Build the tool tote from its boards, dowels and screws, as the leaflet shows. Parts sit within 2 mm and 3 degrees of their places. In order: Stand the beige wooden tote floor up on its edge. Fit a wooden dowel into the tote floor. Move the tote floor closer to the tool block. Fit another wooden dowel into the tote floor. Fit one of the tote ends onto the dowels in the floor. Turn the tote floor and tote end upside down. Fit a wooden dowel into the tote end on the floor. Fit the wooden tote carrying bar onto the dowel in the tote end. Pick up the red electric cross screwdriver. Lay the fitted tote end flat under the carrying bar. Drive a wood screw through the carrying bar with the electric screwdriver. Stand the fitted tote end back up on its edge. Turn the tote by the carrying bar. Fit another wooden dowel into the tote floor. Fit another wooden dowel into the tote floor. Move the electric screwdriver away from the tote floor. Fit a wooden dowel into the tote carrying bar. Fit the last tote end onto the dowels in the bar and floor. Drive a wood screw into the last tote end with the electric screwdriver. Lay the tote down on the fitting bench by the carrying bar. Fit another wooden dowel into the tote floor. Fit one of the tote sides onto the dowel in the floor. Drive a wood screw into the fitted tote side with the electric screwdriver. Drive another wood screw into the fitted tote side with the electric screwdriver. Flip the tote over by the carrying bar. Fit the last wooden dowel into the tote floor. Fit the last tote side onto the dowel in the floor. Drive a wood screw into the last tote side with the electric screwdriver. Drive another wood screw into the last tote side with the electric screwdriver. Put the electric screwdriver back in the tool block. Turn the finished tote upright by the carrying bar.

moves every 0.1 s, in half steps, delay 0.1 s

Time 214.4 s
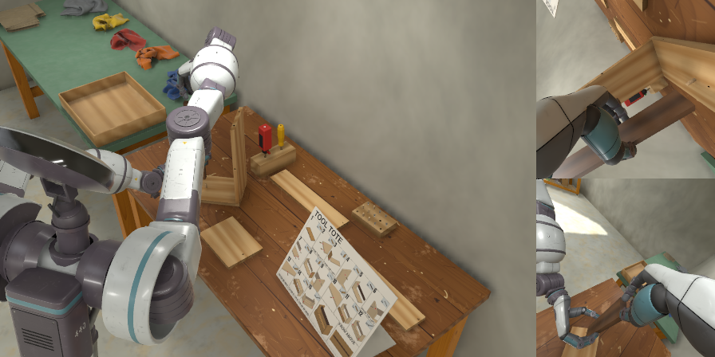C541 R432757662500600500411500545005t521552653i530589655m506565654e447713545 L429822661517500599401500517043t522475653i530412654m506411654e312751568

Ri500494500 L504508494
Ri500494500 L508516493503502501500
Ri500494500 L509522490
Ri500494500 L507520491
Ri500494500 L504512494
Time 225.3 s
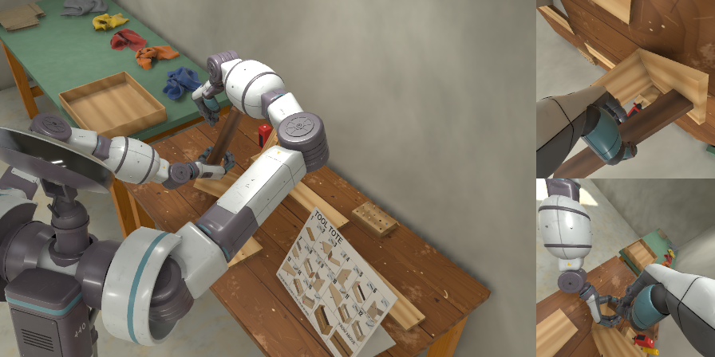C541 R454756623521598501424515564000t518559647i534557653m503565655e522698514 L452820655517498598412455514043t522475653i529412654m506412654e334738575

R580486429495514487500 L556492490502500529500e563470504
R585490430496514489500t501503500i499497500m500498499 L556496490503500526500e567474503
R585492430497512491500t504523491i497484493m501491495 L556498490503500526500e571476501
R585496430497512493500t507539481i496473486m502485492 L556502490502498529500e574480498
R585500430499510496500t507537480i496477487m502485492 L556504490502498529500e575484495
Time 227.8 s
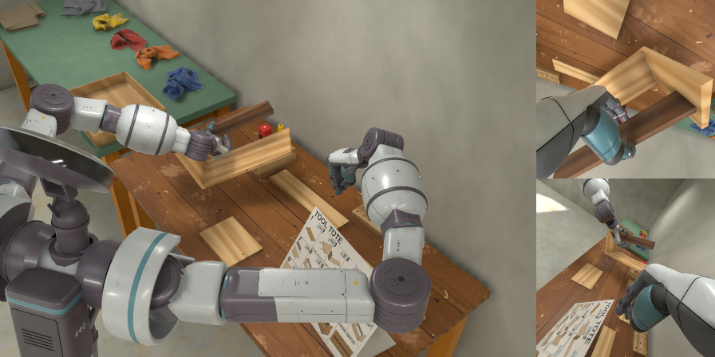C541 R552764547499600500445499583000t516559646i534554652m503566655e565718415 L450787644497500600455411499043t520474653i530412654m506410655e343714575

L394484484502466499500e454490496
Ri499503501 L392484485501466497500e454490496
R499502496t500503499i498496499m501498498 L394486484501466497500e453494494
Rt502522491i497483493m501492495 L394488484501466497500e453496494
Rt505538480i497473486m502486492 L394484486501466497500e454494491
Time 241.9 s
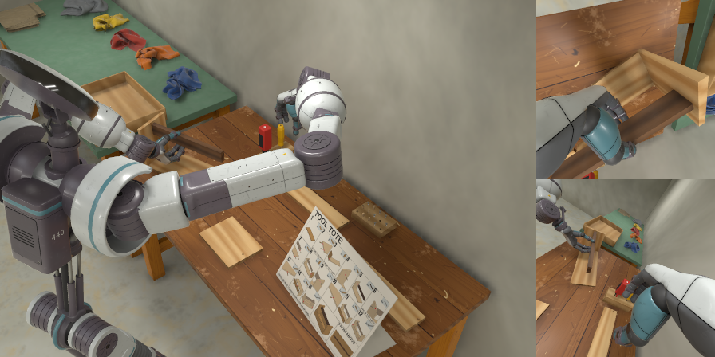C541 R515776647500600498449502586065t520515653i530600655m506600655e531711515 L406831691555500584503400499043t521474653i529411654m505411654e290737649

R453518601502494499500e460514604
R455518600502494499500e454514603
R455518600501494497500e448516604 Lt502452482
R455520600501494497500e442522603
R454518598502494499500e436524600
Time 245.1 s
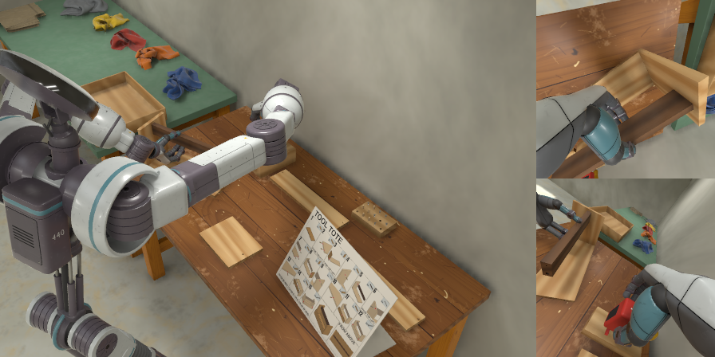C541 R492821695501600497439503579065t521515653i530600655m506600655e498740570 L406831691555500584502400498043t521474653i529411654m505411654e290737649

R501558497
R501548497
R502534499
R500516500
hold
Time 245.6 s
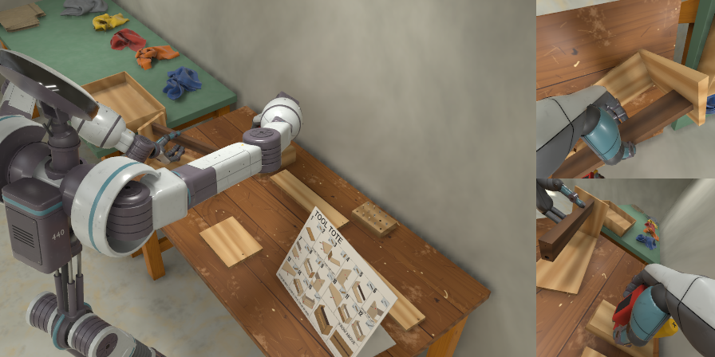C541 R492834695501600498439503579065t521515653i530600655m506600655e494749571 L406831691555500584502400498043t521474653i529411654m505411654e290737649

hold
hold
Rt500502500i500498499m500498499
Rt500506500i500495499m500494499
Ri500495500
Ri500495500m500495500
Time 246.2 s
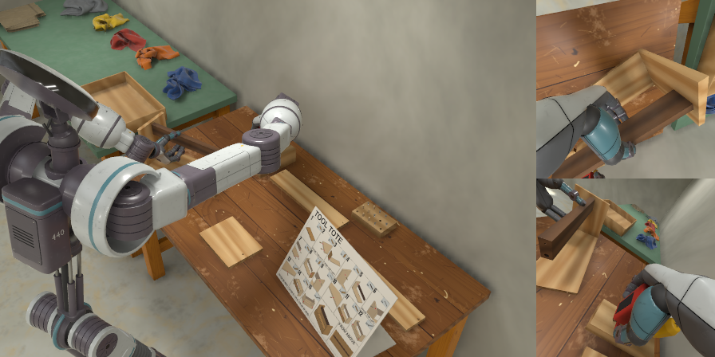C541 R492834695501600498439503579058t521518653i530597654m506597654e494749571 L406831691555500584502400498043t521474653i529411654m505411654e290737649

Rt500504500i500496500m500496500
Ri500495500m500496500
Rt500504500i500496500m500496500
Rt500504500i500496500m500496500
Rt500504500i500496500m500496500
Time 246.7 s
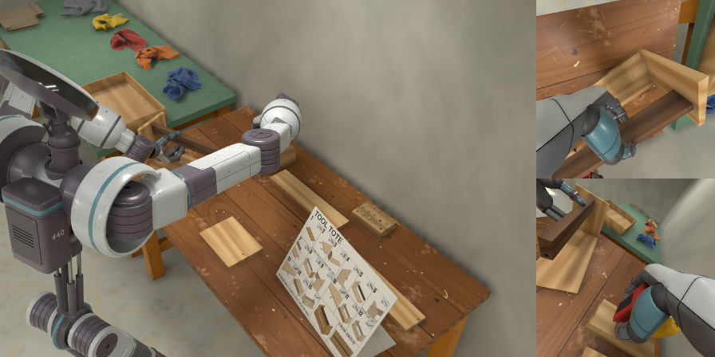C541 R492834695501600498439503579046t521523653i530590654m506590654e494749571 L406831691555500584502400498043t521474653i529411654m505411654e290737649

Rt500504500i500496500m500496500
Rt500504500i500496500m500501500
Rt500504500i500501500m500501500
Rt501508499i500495499m500497499
Rt502526493i500482495m500490497
Rt504542484i500470490m501484495
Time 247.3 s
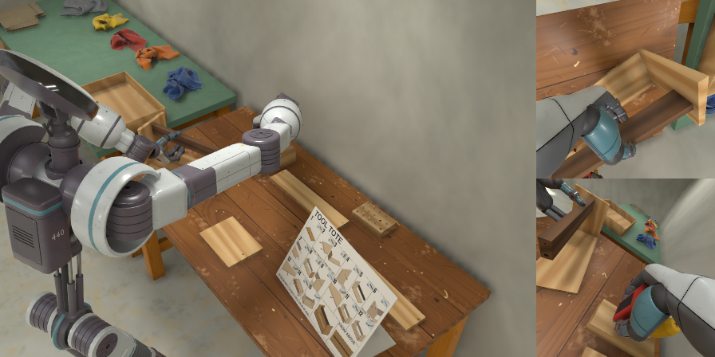C541 R492834695501600498439503579039t521528653i530588655m506589654e494749571 L406831691555500584502400498043t521474653i529411654m505411654e290737649

R500500500t505546481i500468488m501484494
Rt505546481i499467488m501482494
Lt504452482m501520492
hold
hold
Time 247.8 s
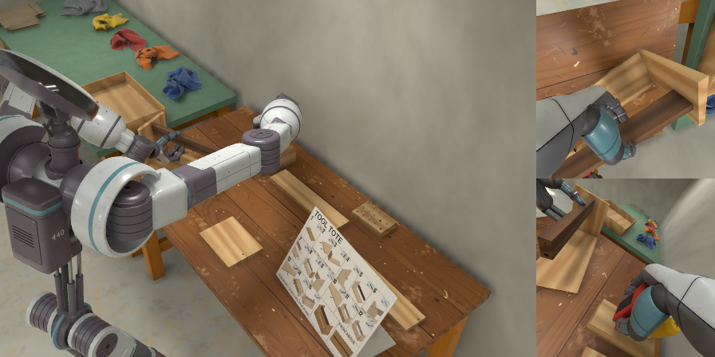C541 R492834695501600498439503579035t521531653i529586654m506587654e494749571 L406831691555500584502400498043t521474653i529411654m505411654e290737649

hold
R500488500
R500474500
R500456500e516466495
R500446500
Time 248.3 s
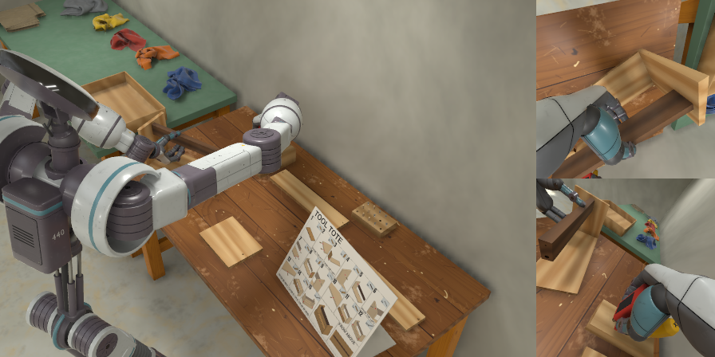C541 R492833695501600498439503579035t522531653i528586654m506586654e495748571 L406831691555500584502400498043t521474653i529411654m505411654e290737649

R500440500
R499442498
R500442500
R500446500
R500456500
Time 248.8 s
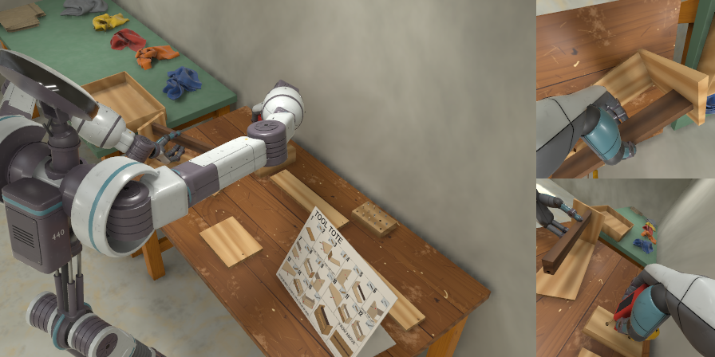C541 R492819694502600498439503579035t522531653i528586654m506586654e499739569 L406831691555500584502400498043t521474653i529411654m505411654e290737649

R499468498e505478497
R500482500e502484499
hold
hold
hold
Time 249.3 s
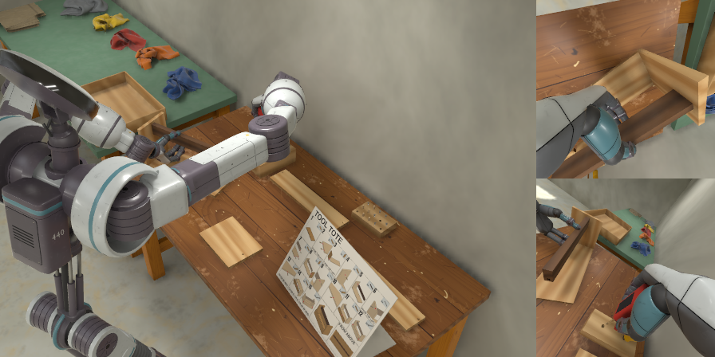C541 R492812695501600498439503579035t522531653i528586654m506586654e500735568 L406831691555500584502400498043t521474653i529411654m505411654e290737649

hold
hold
R505480492500502500500
R510460486
R517430478500504500500
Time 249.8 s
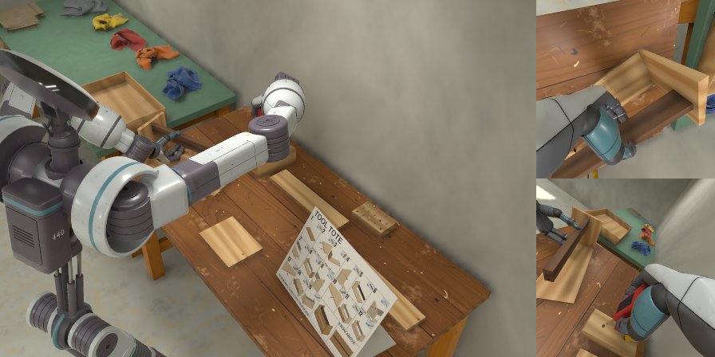C541 R492811694501600497439503579035t522531653i528586654m506586654e501735568 L406831691555500584502400498043t521474653i529411654m505411654e290737649

R521412470500506500500e536442463
R525398465500506500500e539432456
R527392464500506500500e536432456
R524394463498506501500e532438458
R527390464500506500500t504546481e530438457
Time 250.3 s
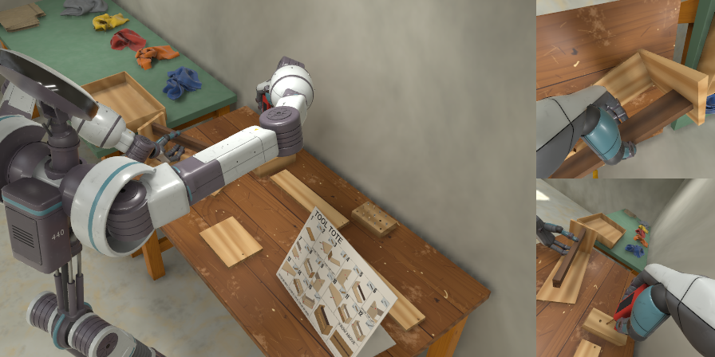C541 R498790687502600498443503582035t522531653i528586654m506586654e510721558 L406831691555500584502400498043t521474653i529411654m505411654e290737649

R527388464500506500500e524440459
R527390464497506499500e517444460
R530392462497508499500e516444461
R537402457498508501500e519450455
R554420447500508500500e524460444
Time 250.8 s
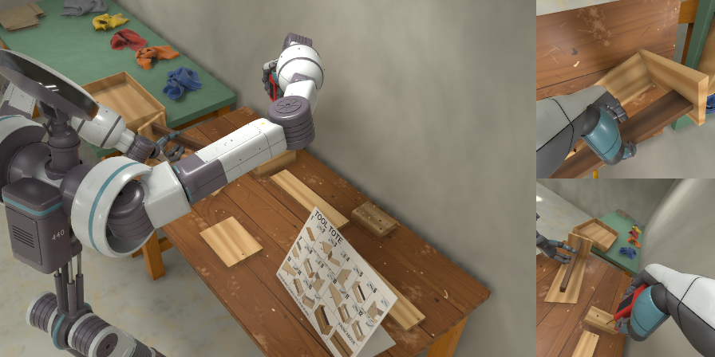C541 R505763677502600497448504585035t521531653i528586654m506586654e516706547 L406831691555500584502400498043t521474653i529411654m505411654e290737649

R570450434500508500500e531478437
R581492430498508501500e534500434
R583526433498508501500e534516438
R582546438498508501500e531524440
R580552439499506498500e528528444
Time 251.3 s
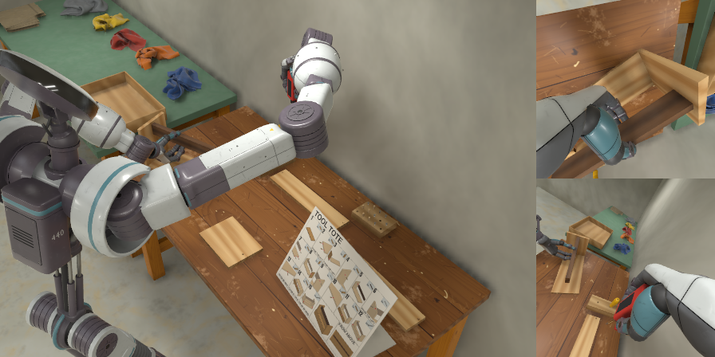C541 R522754662502600497454504589035t521531653i528586654m506586654e524702531 L406831691554500584502400498043t521474653i529411654m505411654e291737649

R580552440499506498500e525528446
R579554438499506498500e523528450
R579558438498506501500e519530452
R580556440500506500500e517528456
R578558441499506498500e515530460
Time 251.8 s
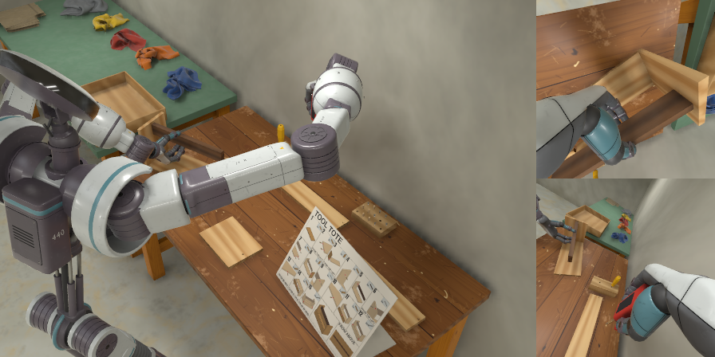C541 R543769646502600496459504591035t521531653i528586654m506586654e530710517 L406831691555500584502400498043t521474653i529411654m505411654e290737649

R578558441499506498500e513530461
R579558442499506498500e510530467
R583556445500508500500e509530473
R586554450500506500500e504530483
R588560451499506498500t503546481i501467488e503532493
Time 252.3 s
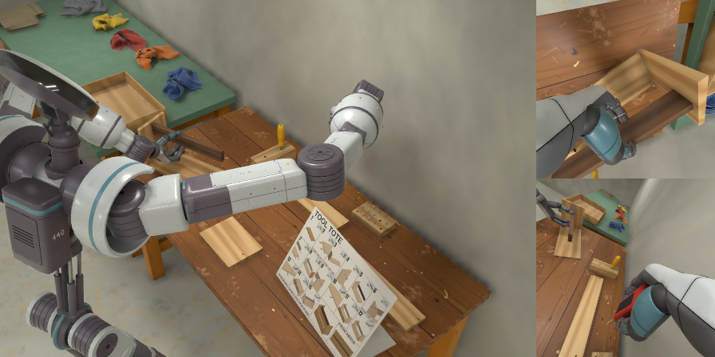C541 R563784632502600496465505593035t521531653i528586654m506586654e533717508 L406831691554500584502400498043t521474653i529411654m505411654e290737649

R588558456499506498500e499532503
R588558460499506498500e497534514
R584554465499506498500e493536523
R575552469499506498500e492534529
R556544476
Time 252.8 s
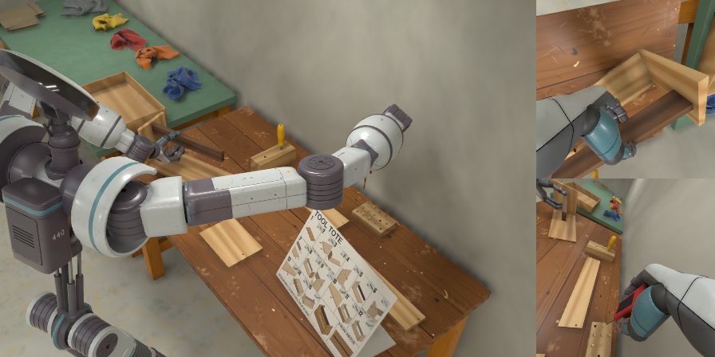C541 R586799621502600495470505595035t520531653i529586654m506587654e533727510 L406831691554500584503400498043t521474653i529411654m505411654e290737649

R537542484499504498500
R521542492
R511542495
R505544497
R502544499501500497500 Lt502452482m500519493
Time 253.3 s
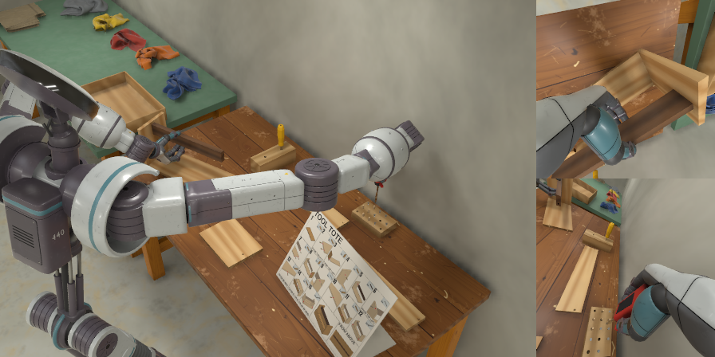C541 R596811617501600495472506596035t520531653i529586654m506587654e531735516 L406831691554500584502400498043t521474653i529411654m505411654e290737649

R500542500
R500532500
R500518500
hold
hold
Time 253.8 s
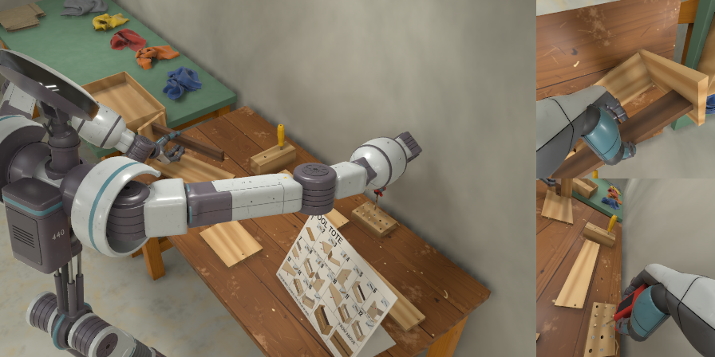C541 R596821617502600495472506596035t520531653i529586654m506587654e530740518 L406831691554500584503400498043t521474653i529411654m504411654e290737649

hold
R499506498
R499512498
R499516498e498504508
R500512500t505546481e496502509
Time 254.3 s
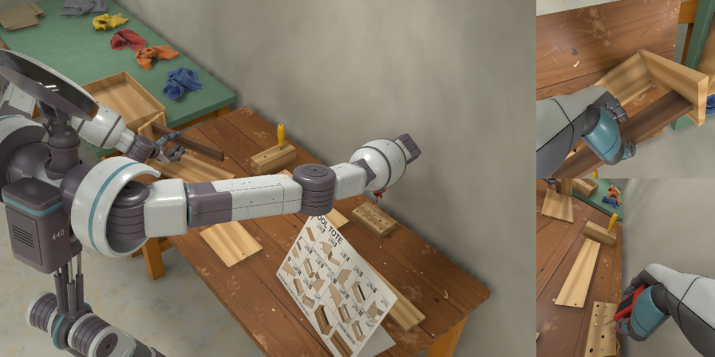C541 R596823617503600495472506596035t520531653i529586654m506587654e530741519 L406831691554500584503400498043t521474653i529411654m504411654e290737649

R500510500e498504508
R498510501e498508508
R501510502e498508508
R501506502e499506506
Re499504503
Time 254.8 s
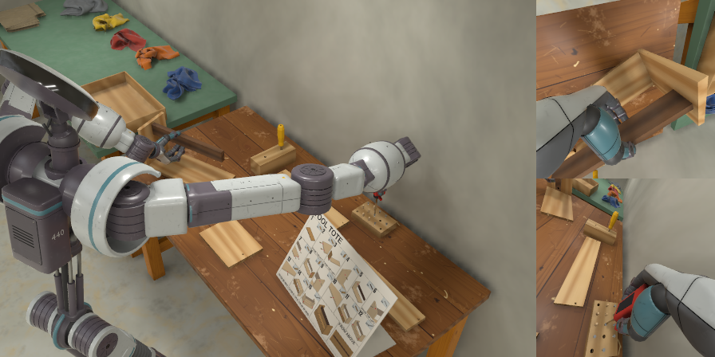C541 R596826617502600495472506596035t520531653i529586654m506587654e529743521 L406831691554500584503400498043t521474653i529411654m504411654e290737649

hold
hold
hold
hold
hold
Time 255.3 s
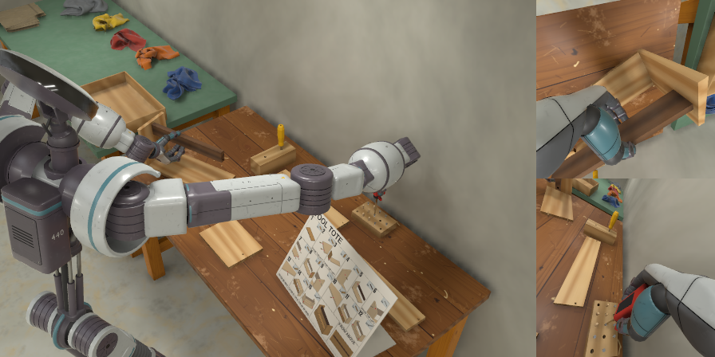C541 R596826617503600495472506596035t520531653i529586654m506587654e528743521 L406831691554500584502400498043t521474653i529411654m504411654e291737649

R502504499
hold
R500506500
hold
Rt506546481m500482493
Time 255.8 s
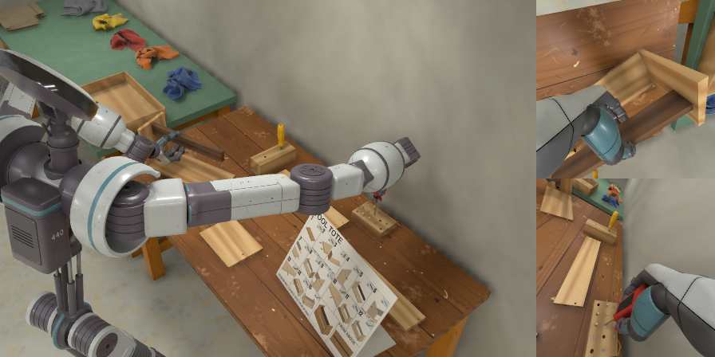C541 R596826617503600495472505596035t520531653i529586654m506587654e528743521 L406831691554500584502400498043t521474653i529411654m504411654e291737649

R501506497
hold
hold
hold
hold
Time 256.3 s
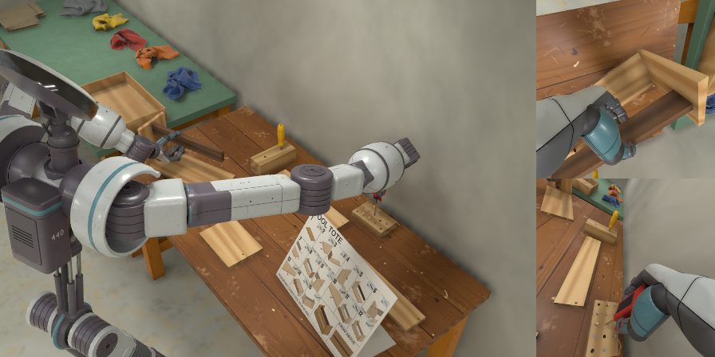C541 R596827617503600495472506596035t521531653i529586654m505586654e528743521 L406831691554499584502400498043t521474653i529411654m504411654e291737649

R502486499
R502470499
R501456502
R498454501
R498456501
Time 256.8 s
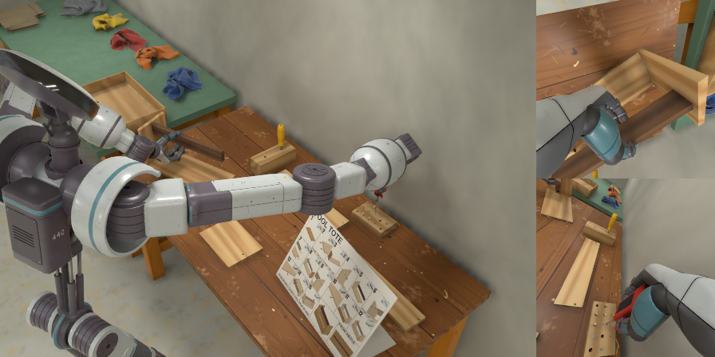C541 R596821617503600495472506596035t521531653i529586654m505586654e529741519 L406831691554500584502400498043t521474653i529411654m504411654e290737649

R500462500e507476493
R500474500e505482497
Re502492499
hold
hold
